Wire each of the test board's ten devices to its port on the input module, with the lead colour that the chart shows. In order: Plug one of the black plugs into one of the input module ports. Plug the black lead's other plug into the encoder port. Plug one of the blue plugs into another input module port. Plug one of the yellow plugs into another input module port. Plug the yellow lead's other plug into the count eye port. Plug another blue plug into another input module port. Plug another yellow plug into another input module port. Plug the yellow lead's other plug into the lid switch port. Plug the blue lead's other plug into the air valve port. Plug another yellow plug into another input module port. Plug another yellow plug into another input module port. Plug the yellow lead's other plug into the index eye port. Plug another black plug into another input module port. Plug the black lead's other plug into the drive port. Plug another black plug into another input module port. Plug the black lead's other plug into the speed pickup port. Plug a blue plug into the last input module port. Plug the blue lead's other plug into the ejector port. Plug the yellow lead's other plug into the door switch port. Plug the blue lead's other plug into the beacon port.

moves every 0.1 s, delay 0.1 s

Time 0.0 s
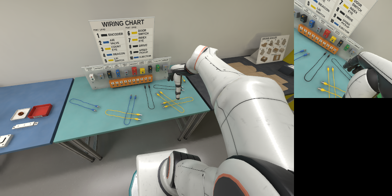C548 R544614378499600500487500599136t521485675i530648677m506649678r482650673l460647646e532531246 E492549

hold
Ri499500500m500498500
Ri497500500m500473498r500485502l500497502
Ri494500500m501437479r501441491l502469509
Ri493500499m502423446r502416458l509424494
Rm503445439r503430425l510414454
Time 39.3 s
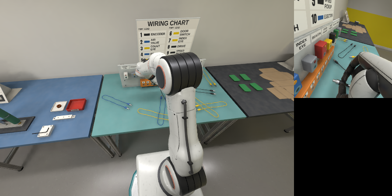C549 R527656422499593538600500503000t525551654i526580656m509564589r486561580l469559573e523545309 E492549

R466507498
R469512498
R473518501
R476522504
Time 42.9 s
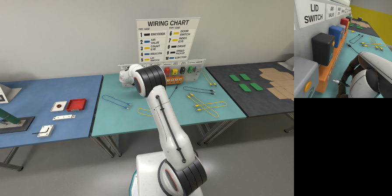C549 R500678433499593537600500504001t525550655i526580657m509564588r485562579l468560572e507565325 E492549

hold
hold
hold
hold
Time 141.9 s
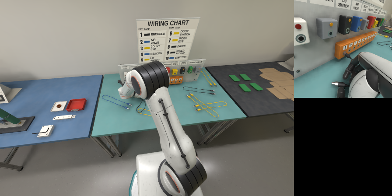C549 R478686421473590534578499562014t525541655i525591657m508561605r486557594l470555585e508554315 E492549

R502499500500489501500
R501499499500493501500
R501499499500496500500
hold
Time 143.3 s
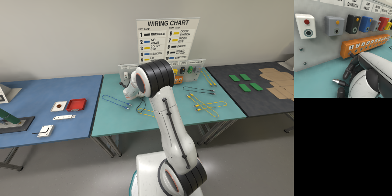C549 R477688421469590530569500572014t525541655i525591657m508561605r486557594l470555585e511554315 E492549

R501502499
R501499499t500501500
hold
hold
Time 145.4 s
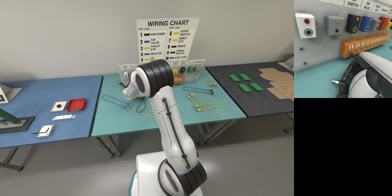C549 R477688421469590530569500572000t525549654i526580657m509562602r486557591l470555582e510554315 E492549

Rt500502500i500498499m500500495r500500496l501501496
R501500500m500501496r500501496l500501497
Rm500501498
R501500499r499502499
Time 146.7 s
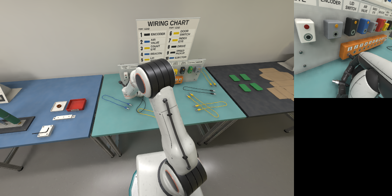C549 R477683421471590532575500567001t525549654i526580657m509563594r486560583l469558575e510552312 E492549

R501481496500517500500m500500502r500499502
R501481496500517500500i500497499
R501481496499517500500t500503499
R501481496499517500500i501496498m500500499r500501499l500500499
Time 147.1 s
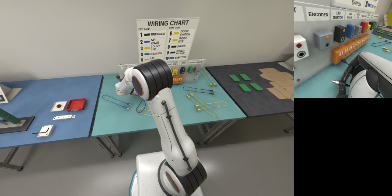C549 R478675420480590539589500545001t525549654i526580657m509562596r486559585l470558577e507551310 E492549

R501482496500517500500t500504499i501495498m500500498r500501497
R501482496500517500500m500501497l500501498
R501482497499517500500
R502478500499515500500m500501498r499501498
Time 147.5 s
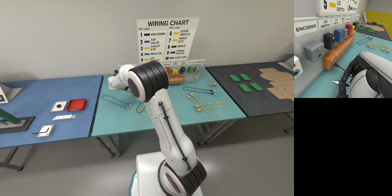C549 R479667418490590542598501521001t524549654i526580657m509563593r486560583l469558575e504553311 E492549

R503474506500511500500
R505471512500507500500
R505471517
R503479518
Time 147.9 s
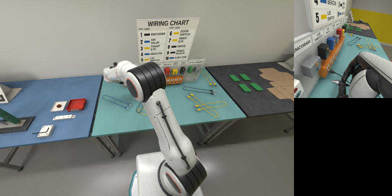C549 R480656422496590543600501507001t524549654i526580657m509564592r485560582l469559575e504554312 E492549

R501490516i501497499
R500498511t501503499m500499501r500499501
Rm500499503r500499502l501499501
Ri500497498r500499503l501499502
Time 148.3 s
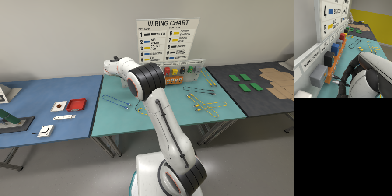C549 R480652428497591542600501506001t524549654i527580657m509563592r485560582l469558575e504557315 E492549

R501498499501500500500m500500503l501499502
R501499499
hold
hold
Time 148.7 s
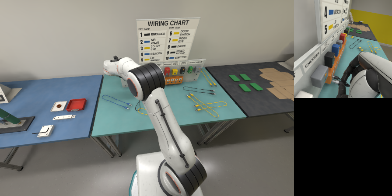C549 R480652428497590543600501506001t525549654i526580657m509563596r485559585l470557577e504557315 E492549

hold
hold
hold
hold
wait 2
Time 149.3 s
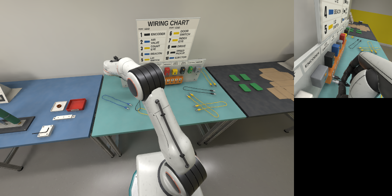C549 R480652428497590543600501506001t525549654i526580657m509563596r485559585l470557577e504557315 E492549

hold
hold
hold
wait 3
R500499501500501500500
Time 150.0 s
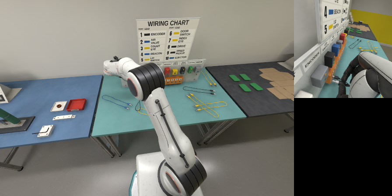C549 R480652428497590543600501506001t525549654i526580657m509563596r485559585l470557577e504557315 E492549

R499499503
R499499504501501500500
R500499503
R500499503
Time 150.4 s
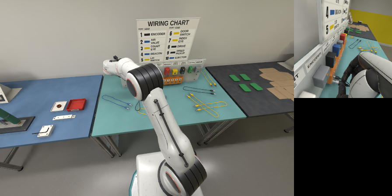C549 R480652430498590544600500505001t525549654i526580657m509563596r485559585l470557577e503558316 E492549

R500499504
R501499505
R501500505
R501500504
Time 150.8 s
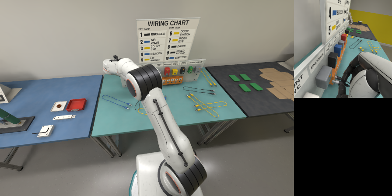C549 R479652432498590544600500505001t525549654i526580657m509563596r485559585l470557577e503560317 E492549

R501499502
R501499501
R500499500
R500499501
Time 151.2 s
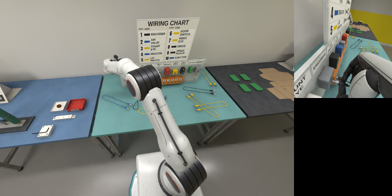C549 R479653433497590544600500505001t525549654i526580657m509563596r485559585l470557577e502561318 E492549

R500498501
R501498501
R501499501
R501499502
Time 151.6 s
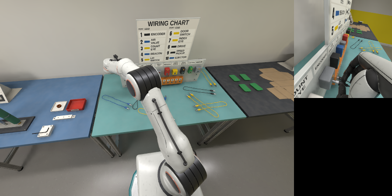C549 R479652434497590544600500505001t525549654i526580657m509563596r485559585l470557577e502561319 E492549

R501499502
R501499501
R501499499
hold
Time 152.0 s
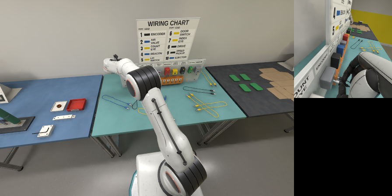C549 R479652434497590544600500505001t524549654i526580657m509563596r485559585l470557577e502562319 E492549

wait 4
Rt500504499m500500501r500500501l500500501
Rt501506497i501494497m499500500r501500500l501500500
R501499500t501508496i501492496m500500497r500501498l500501498
Rm500500496r500501496l501501497
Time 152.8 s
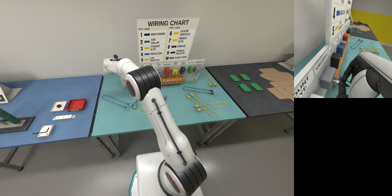C549 R479652434497590544600500505000t524550654i526580657m509563595r486559585l470557577e502562319 E492549

R501498500t501508497m500500496l500501497
Rm500501497r500501497l500501497
R501499500t501509497i502491496m500501497r500501497
Rt501511496i502489495
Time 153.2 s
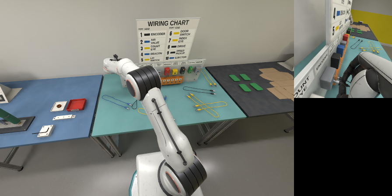C549 R479652435497590544600500505000t524551654i526579657m509564590r486560580l469559573e502562319 E492549

R501499501t502512495i503488494
Rt502514494i503486493
R501499500t503515493i503484491
Rt503516492i502483490
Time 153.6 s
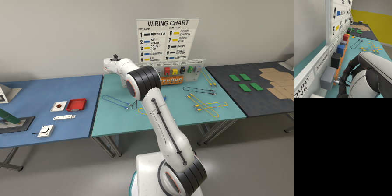C549 R479652435497590544600500505000t524551654i528579657m509564589r486561580l469559572e502562319 E492549

hold
hold
hold
hold
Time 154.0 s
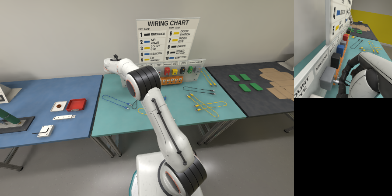C549 R479653435498590544600501505000t525551654i530579657m509564589r486561580l469559572e502562319 E492549

R500498501
R500498503
hold
R500498503
R499498503
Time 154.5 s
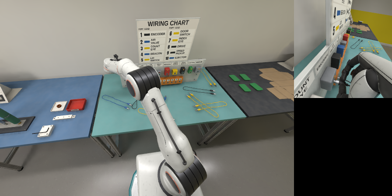C549 R479653435498590544600501504000t524551654i530579657m509564589r486561580l469559572e502563320 E492549

R499498503
R500498503
R500498503t505517492
hold
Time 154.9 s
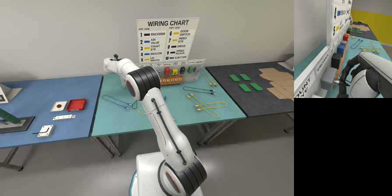C549 R479652436498590544600501504000t524552654i530579657m509564589r486561580l469559572e501563320 E492549

R500499503
R500499504
hold
hold
hold
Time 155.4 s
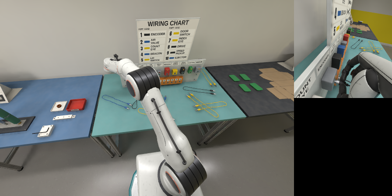C549 R479652436498590544600501504000t524552654i530579657m509564589r486561580l469559572e501563321 E492549

hold
R500499504
R500499505
hold
Rt507517492i500483490
R500499505
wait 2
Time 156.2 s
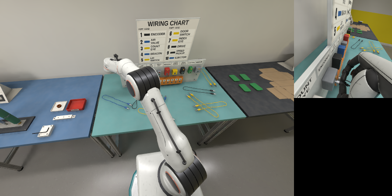C549 R478652437497590544600501504000t524552654i529579657m509564589r486561580l469559572e501564321 E492549

R501499504
R501499504
hold
R501499503
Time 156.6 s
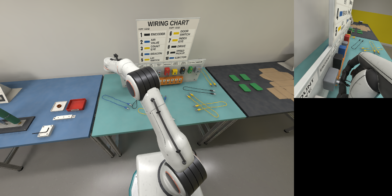C549 R478652437497590544600501505000t524552654i529579657m509564589r486561580l469559572e501564321 E492549

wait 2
R501499502
R501499501t508517491
R501499499
R502499497
R502499497
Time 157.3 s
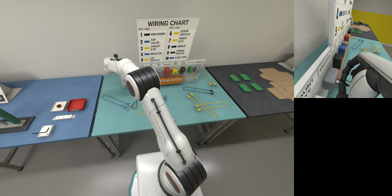C549 R479652437497590544600500505000t526551654i529579657m509564589r486561580l469559572e501563321 E492549

R502499496
hold
hold
hold
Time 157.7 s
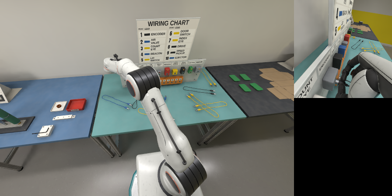C549 R479652436497590544600500505000t527551654i529579657m509564589r486561580l469559572e502563320 E492549

hold
R501499499
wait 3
Rt504514493i499485491
Rt502506497i500494497
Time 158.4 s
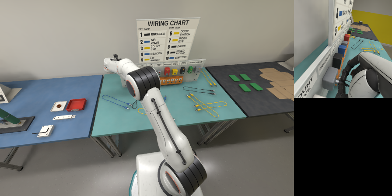C549 R479652436497590544600500505000t527551654i529579657m509564589r486561580l469559572e501563320 E492549

Rt500499500i502501500
Rt500499500i503502501
Rt500498500i501502500
Rt500498500i500502500
